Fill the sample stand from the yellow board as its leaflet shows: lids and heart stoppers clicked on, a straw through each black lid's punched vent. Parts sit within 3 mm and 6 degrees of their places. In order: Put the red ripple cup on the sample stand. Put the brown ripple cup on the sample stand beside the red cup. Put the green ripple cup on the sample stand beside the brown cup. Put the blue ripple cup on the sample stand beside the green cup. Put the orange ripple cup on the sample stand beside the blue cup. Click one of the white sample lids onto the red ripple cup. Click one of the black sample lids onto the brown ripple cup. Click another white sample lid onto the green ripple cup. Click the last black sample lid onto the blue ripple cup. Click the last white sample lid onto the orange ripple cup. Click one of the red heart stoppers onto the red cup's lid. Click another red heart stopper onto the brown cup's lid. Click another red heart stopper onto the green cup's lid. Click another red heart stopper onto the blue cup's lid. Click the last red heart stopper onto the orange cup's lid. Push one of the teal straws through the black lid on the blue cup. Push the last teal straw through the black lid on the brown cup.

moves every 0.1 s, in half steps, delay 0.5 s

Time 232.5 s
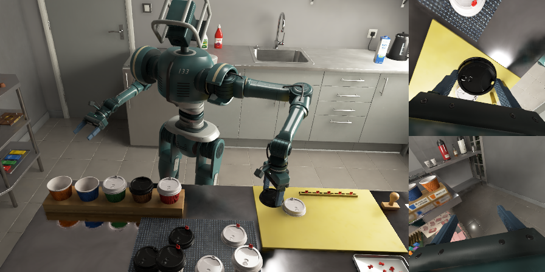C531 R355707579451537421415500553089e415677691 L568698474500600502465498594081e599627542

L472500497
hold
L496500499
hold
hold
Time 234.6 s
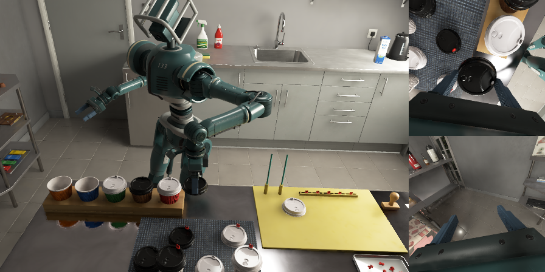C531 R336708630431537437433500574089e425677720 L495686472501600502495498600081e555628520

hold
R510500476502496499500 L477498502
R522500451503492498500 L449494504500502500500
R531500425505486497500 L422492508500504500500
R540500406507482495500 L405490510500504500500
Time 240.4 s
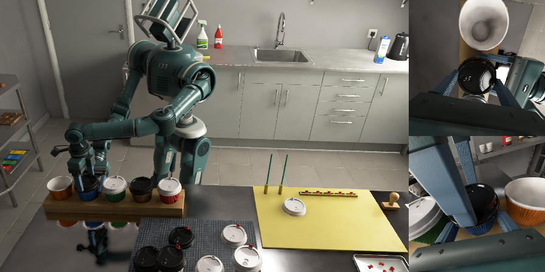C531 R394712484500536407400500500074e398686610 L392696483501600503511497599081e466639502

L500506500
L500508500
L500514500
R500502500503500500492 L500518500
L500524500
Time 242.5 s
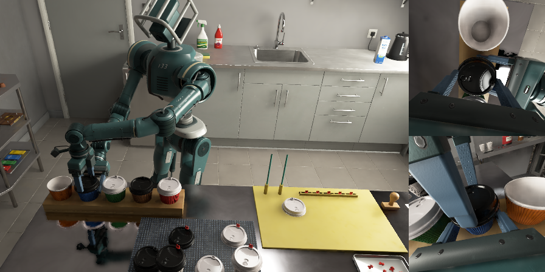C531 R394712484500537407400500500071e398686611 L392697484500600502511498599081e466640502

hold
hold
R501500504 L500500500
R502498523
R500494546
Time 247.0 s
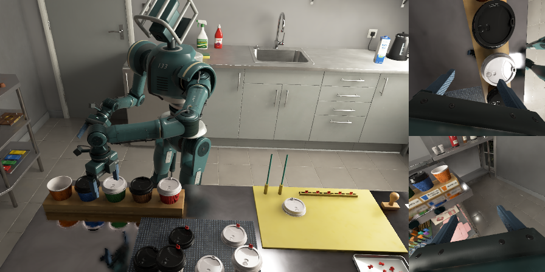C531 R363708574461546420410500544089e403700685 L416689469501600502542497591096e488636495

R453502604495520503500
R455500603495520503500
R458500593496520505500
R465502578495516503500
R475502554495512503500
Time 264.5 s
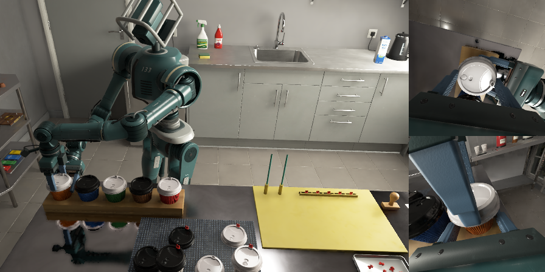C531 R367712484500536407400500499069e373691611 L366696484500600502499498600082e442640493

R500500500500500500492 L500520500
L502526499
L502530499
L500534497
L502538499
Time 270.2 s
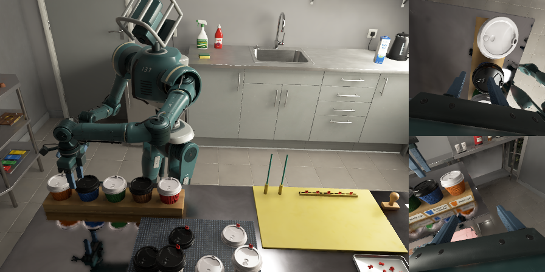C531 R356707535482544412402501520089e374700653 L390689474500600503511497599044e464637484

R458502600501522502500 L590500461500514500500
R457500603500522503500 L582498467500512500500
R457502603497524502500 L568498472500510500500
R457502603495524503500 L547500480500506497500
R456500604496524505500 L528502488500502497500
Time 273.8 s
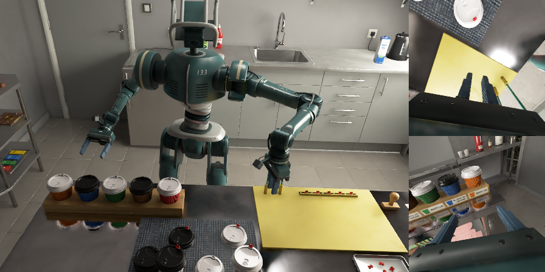C531 R383707537481537409402500520089e401675663 L570689471500600503472497596022e607635535

hold
hold
hold
L522500506500502500500
L545500514500506500500
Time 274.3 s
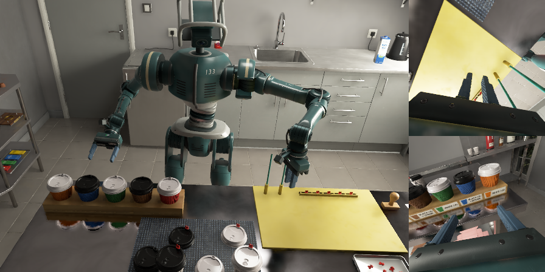C531 R392707531487537408401500513089e402675656 L584689478499600502465498594022e618635547

L568500522500510500500
L584502525500512500500
L594502528500512500500
L596502530500512500500
L598500530500512500500
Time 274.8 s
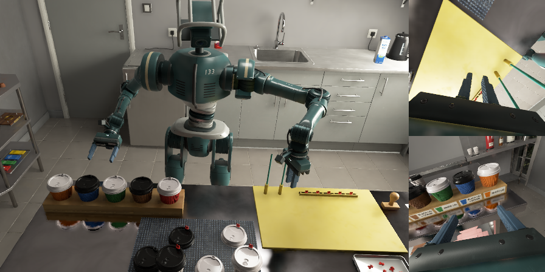C531 R392708531487537408401500513089e401675657 L587689479500600503466497594022e619635548

L596500528500514500500
L596500528500514500500
L598500528500512500500
L598500528500512500500
L598502528500512498500
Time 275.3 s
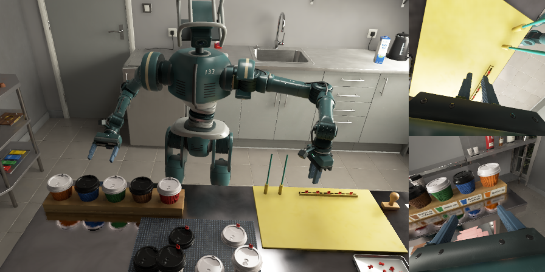C531 R392707531487537408401500513089e401675657 L610689487500600502477498597022e625633561

L596506528500512498500
L590512526500512500500
L572534522500510500500
L551554516500508498500
L527564508
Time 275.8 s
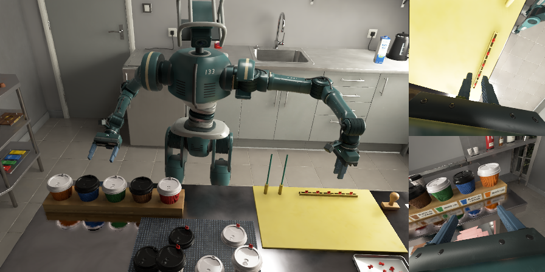C531 R392707531487537408401500513089e401675657 L637689495499600502489498599022e628630570

L512564503
L504550500
L500530500
L500514502
hold
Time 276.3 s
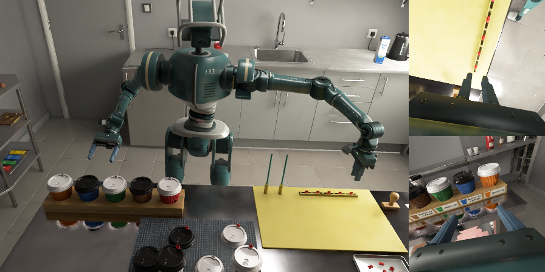C531 R392707531487537408401500513089e401675657 L657698501500600503498497600022e628631571

hold
hold
hold
hold
hold
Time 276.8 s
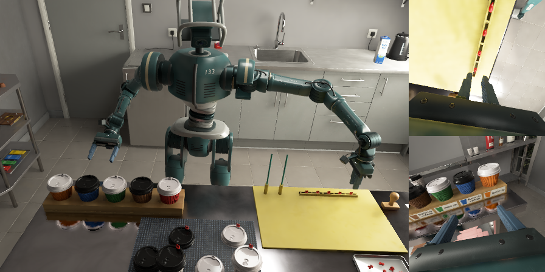C531 R392707531487537408401500513089e401675656 L657708501500600503498497600022e628633568

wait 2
L500500498
L498500498
hold
L500500500
hold
L500502500
L502514498
L503526494
L503534494
L502534496
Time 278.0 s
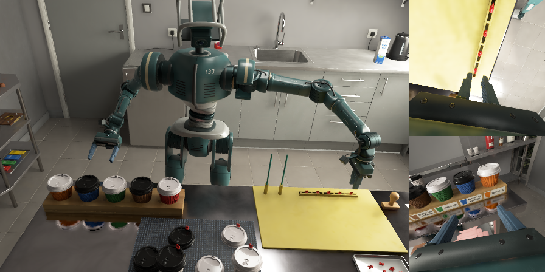C531 R392707531487537408401500513089e401675657 L657708501501600502498498600022e628633568

L500526498
L500516500
L500506500
L500502500
L500500500500500500478
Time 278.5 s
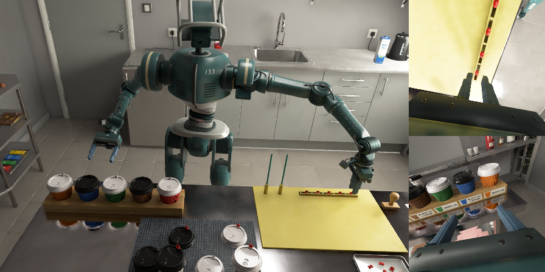C531 R392707531487537408401500513089e401675657 L658713500500600503498497600022e627635566

hold
hold
hold
hold
hold
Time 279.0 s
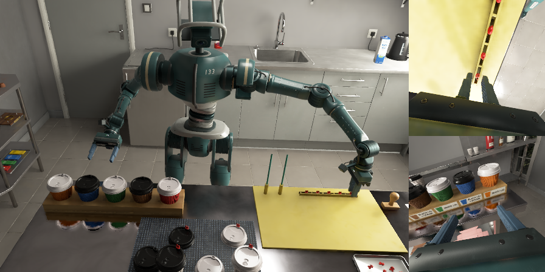C531 R392707531487537408401500513089e401675657 L658716500501600502498498600022e626637564

hold
hold
L500478500
L498450500
L490424497
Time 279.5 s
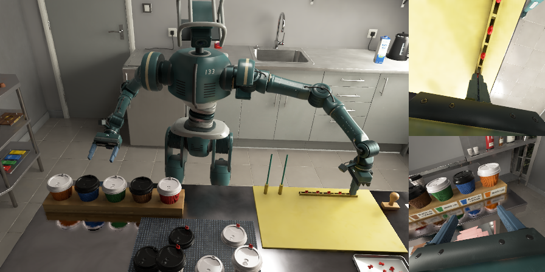C531 R392707531487537408401500513089e401675656 L658716500500600503498498600001e626636564

L476408494
L456410492
L437420489
L419442485
L405464482
L397484481
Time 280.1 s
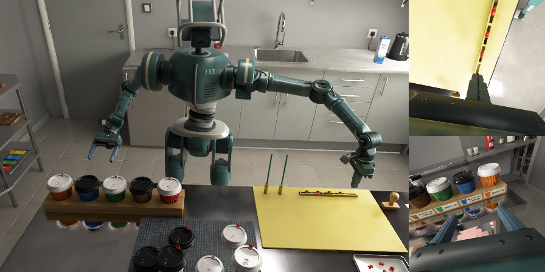C531 R392707531487537408401500513089e401675656 L656704499501600502498498600001e627633567

L397494481
L397498479
L395500479
L395502481
Re500500500 L395502483e487504461
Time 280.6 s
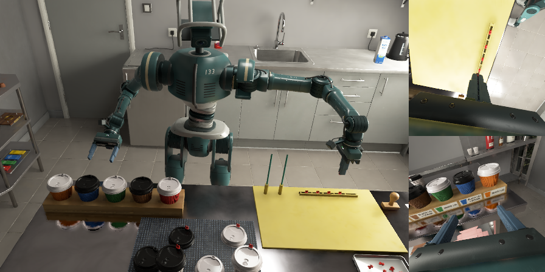C531 R392707531487537408401500513089e402675656 L635687495501600502498498600001e629630572

L393500483e486500457
L393496485
L395500489
L395498489
L395496489
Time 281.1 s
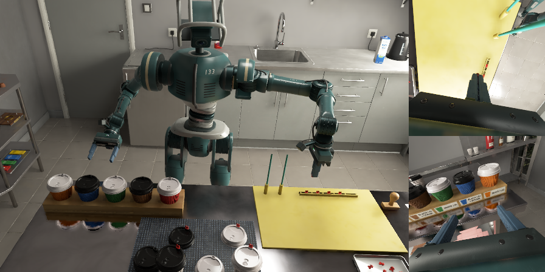C531 R392707531487537408401500513089e402675656 L607687490501600503498497600001e627632565

L394496491
L394496495
L394494499
L392492499e451500442
L394492499
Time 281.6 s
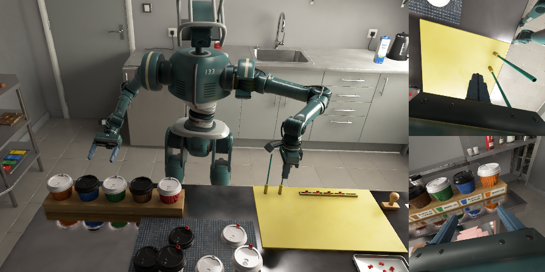C531 R392707531487537408401500513089e402675656 L577686486501600502498498600001e621634552

L394490501
L395490503
L395488505
L397488507
L395488509
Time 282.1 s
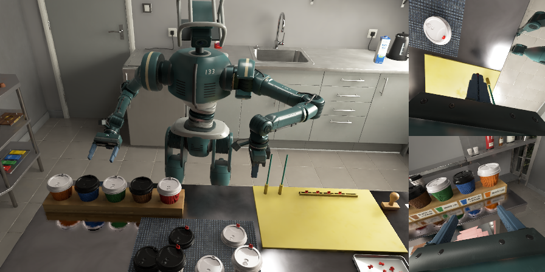C531 R392707531487537408401500513089e402675656 L548685485501600502498498600001e609636535

L393488511
L393488511
L395486509
L395486509
L397488509
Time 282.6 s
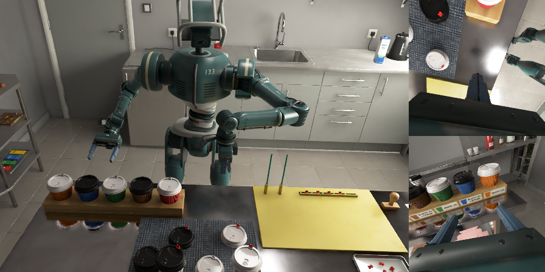C531 R392707531487537408401500513089e402675657 L519682487501600503498497600001e590636520

L405490508
L417496507
L441518505
L466536503
L484538501500502502500
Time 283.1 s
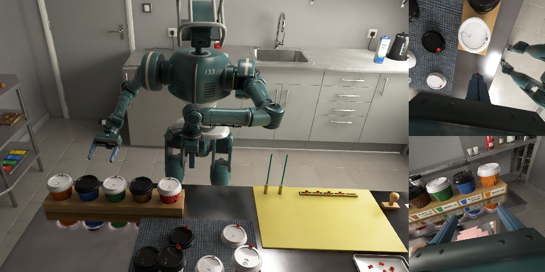C531 R392707531487537408401500514089e402675656 L490678489501600503498497600001e564635511

L494528499
L500516500
hold
hold
hold
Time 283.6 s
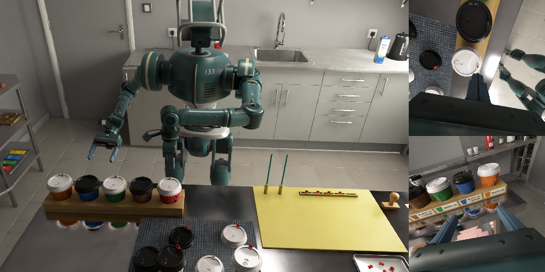C531 R392707531487537408401500513089e402675657 L473682491501600503498497600001e546635511

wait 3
L500518502500498500500
L500534502500496500500
L500534502
L500524500
L500514500
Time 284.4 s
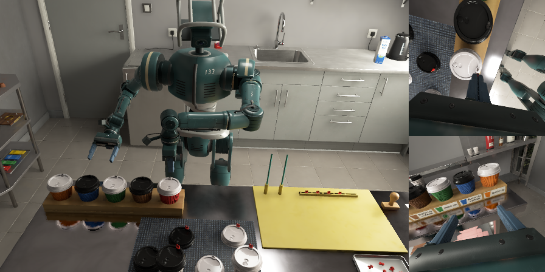C531 R392707531487537408401500513089e402675657 L472685491500600503499497600001e546637511

L500510500
L500508500
L500508500
L500510500
L500510500
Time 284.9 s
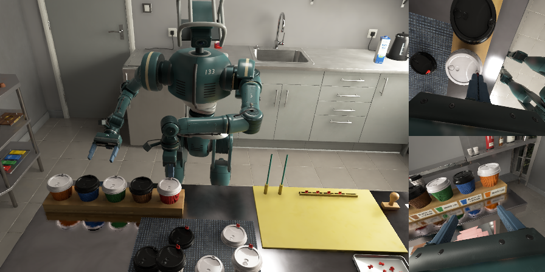C531 R392707531487537408401500513089e402675657 L472692491500600503497497600001e546640511

hold
hold
L500508500
L500502500
L500498500
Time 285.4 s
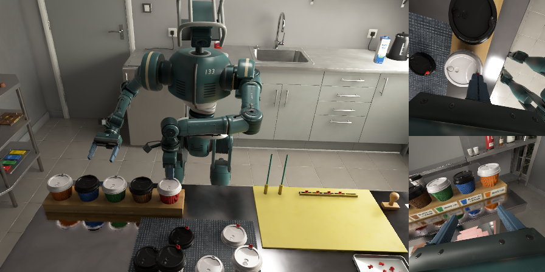C531 R392707531487536408401500513089e402675656 L472693491500600502497498600001e546641512

L500492500
L500488500
L500490500
hold
hold
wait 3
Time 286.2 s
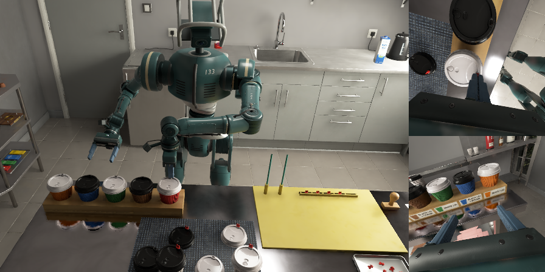C531 R392707531487537408401500513089e402675656 L472692491500600503497497600001e546641511

L498504500
L496508500500502500500
L498510500
L500508500500500500515
hold
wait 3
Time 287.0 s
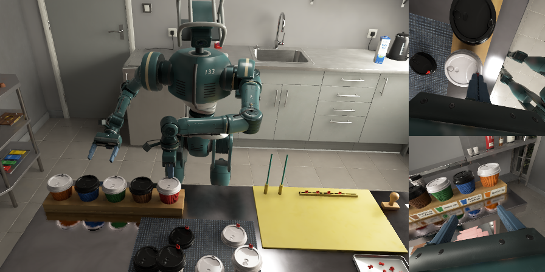C531 R392707531487537408401500513089e402675657 L472692491500600503498497600001e545641512

hold
L504478500
L512456499500500500506
L532452497
L555462495
L579478493
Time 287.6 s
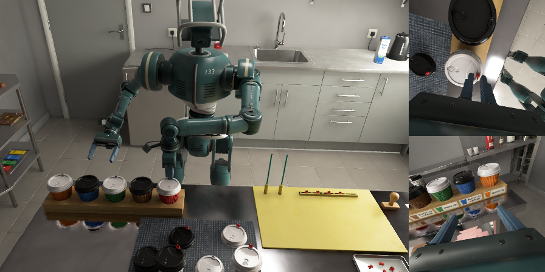C531 R392707531487537408401500513089e402675657 L472693491500600503498497600016e545641512

L599494490
L607500489
L605500489
L605502491
L607502493
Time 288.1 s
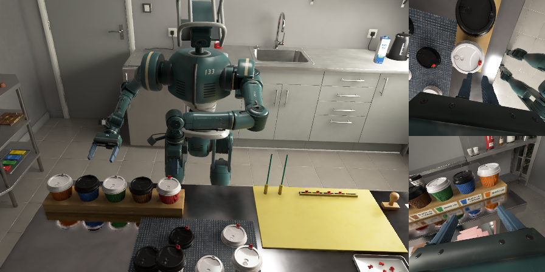C531 R392708531487537408401500513089e402675657 L479684490500600502498498600022e552637511

L607502493
L607500491
L607500491
L605498495
L604498499
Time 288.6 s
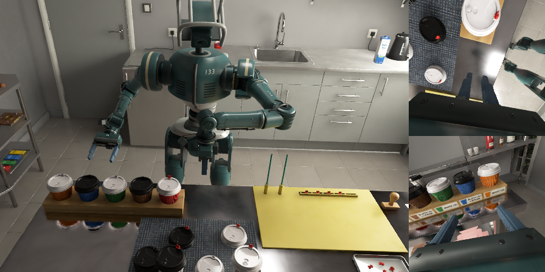C531 R392707531487537408401500513089e401675657 L507683488500600502498498600022e578637515

L606500501
L606500503
L606500503
L606500505
L606500507
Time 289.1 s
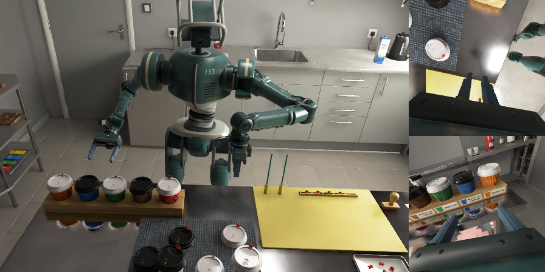C531 R392707531487537408401500513089e401675657 L537683486500600502498498600022e601636528

L605500511
L605500513
L605500515
L605502517
L605502517
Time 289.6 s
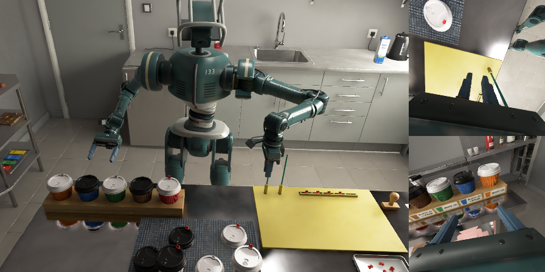C531 R392707531487537408401500513089e401675657 L566683487500600502498498600022e617635545

L603500519
L605500519
L607500521
L605500521
L603502519
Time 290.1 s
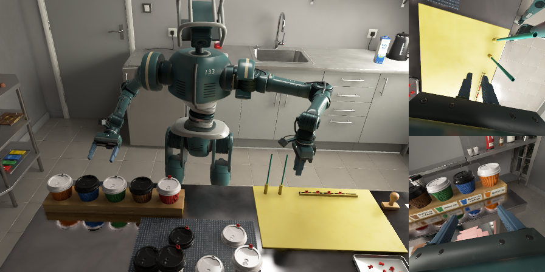C531 R392707531487537408401500513089e401675657 L595683490500600502498498600022e626632561

L599514518
L589530518
L567556514500502498500
L543576510
L520582506
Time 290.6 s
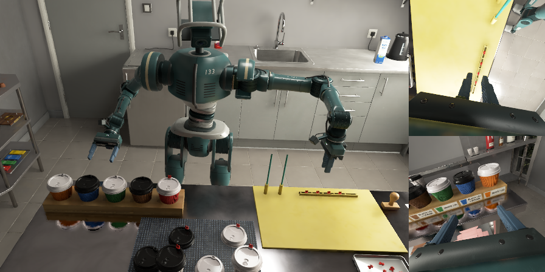C531 R392707531487537408401500513089e401675657 L624683496500600503498497600022e629629573

L506574503
L500554500
L500534500
L500516498
hold
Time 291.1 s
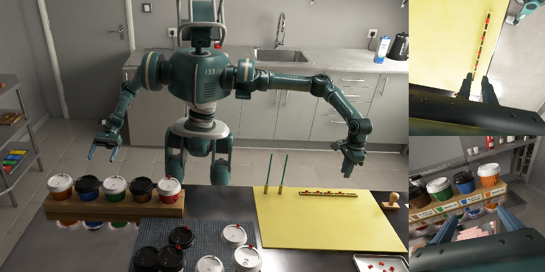C531 R392707531487537408401500513089e401675657 L645695500500600503499497600022e629630574

hold
hold
hold
hold
hold
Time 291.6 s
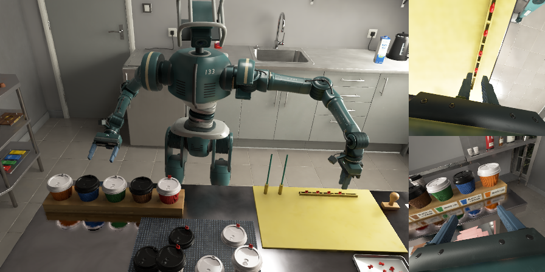C531 R392707531487537408401500513089e401675657 L646708500500600503499497600022e628632571

L502522500
L504542498
L504542498
L502530500
L500514500
L500504500
hold
L500500500500500500478
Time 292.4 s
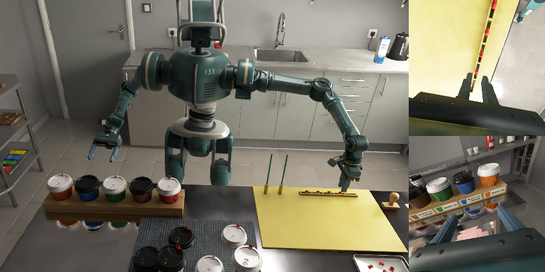C531 R392707531487537408401500513089e402675657 L646712500500600503499497600022e628633570

hold
hold
hold
hold
hold
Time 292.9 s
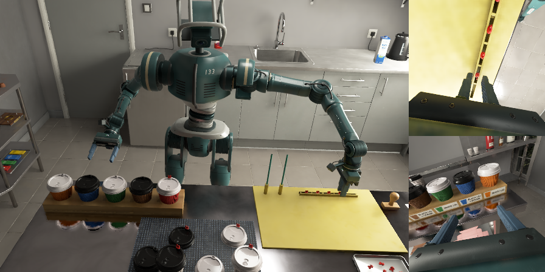C531 R392707531487537408401500513089e402675657 L647716500500600503499497600022e628634568

L500480500
L498456500
L492430499500498500500
L480414496500496500500
L464414495500494500500
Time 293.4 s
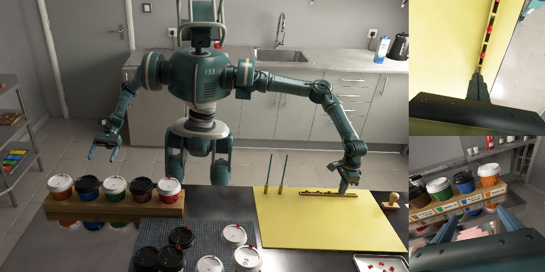C531 R392707531487537408401500513089e402675657 L647716500500600503499497600001e628634568

L444422493500492500500
L426440492500488500500
L415458489500486500500
L405476486500486502500
L401490486500486502500
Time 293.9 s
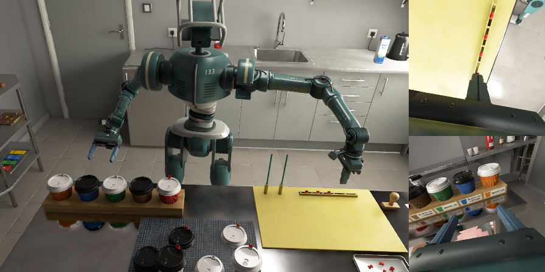C531 R392707531487537408401500513089e402675656 L644700500501600502497498600001e629631573

L401498486502484500500
L403500486502484500500
L415500487500488502500
L431500488500490502500
L453500492500492500500
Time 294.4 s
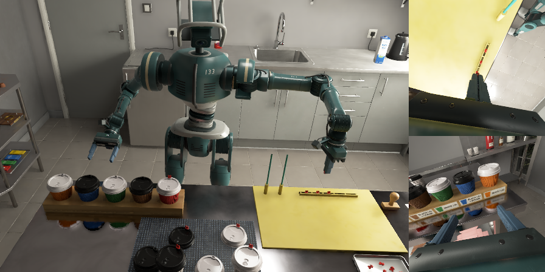C531 R392707531487537408401500513089e402675656 L622687497500600502485498599001e629629574

L470500495500496500500
L486500499500498502500
hold
hold
hold
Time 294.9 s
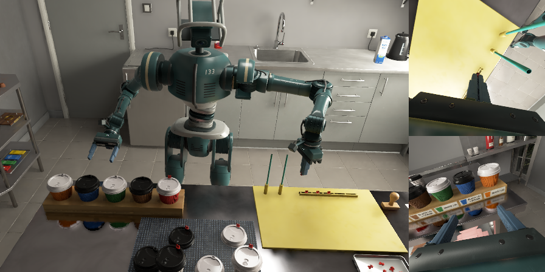C531 R392707531487537408401500513089e402675656 L599687493500600502473498596001e627632566

hold
B500498496
B500495487
B500489473
B500484459
L496498500500500498500 B499479448
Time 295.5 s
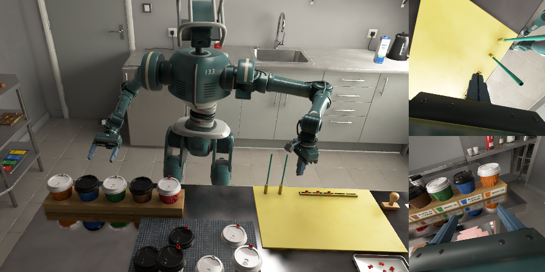C531 R392707531487537408401500513089e402675657 L596687493499600502472498596001e626633564

L498500500 B499476439
B499473432
B498472428
B498472428
B498473430
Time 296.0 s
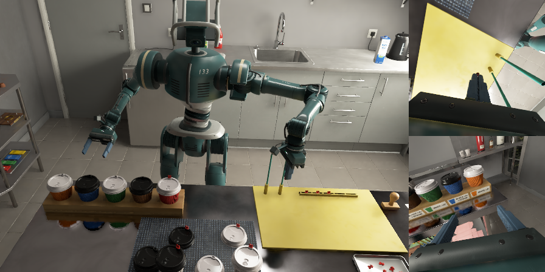C531 R380707542478537409403500523089e401675664 L580687485500600502481497598001e618633555

B499474435
B499477443
B499482453
B499487465
B500492478
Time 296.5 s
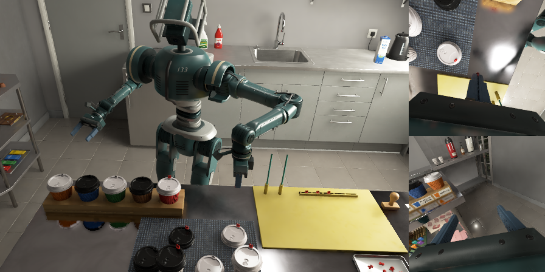C531 R352708580456537418412500548089e404675691 L529687472501600502507498600001e586633530

hold
hold
hold
hold
hold
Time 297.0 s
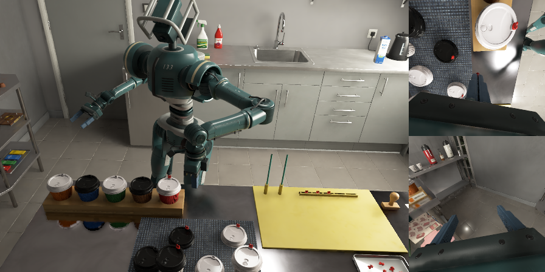C531 R339708610441537428422500563089e412675712 L494687471501600502525498597001e557633516

hold
hold
L496500502
L479494508500496500500
L457488517500492500500
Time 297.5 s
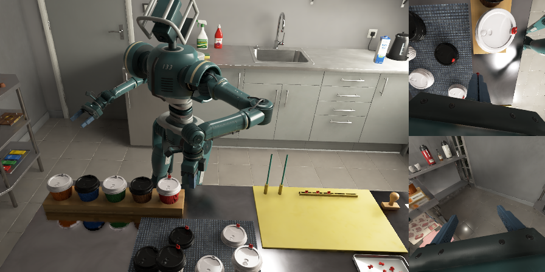C531 R339707610441537428423500563089e413675713 L493687471501600502526498597001e555633516

L432484530500490500500
L414480539500486500500
L406478541500484500500
L404478542500484500500
L404478542500484500500
L406480541500484500500
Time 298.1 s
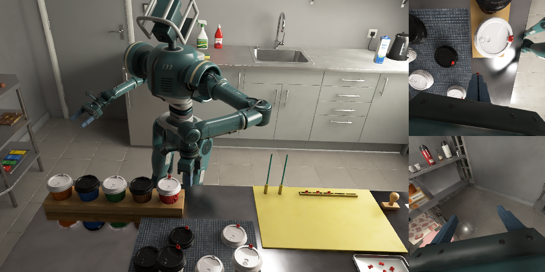C531 R339707610441537428423500563089e413675713 L488686473501600502523498597001e553634514

L415484536500486500500
L428492530500488500500e435504481
L450514521501492502500e457506490
L472534512501496502500e483510497
L489536505
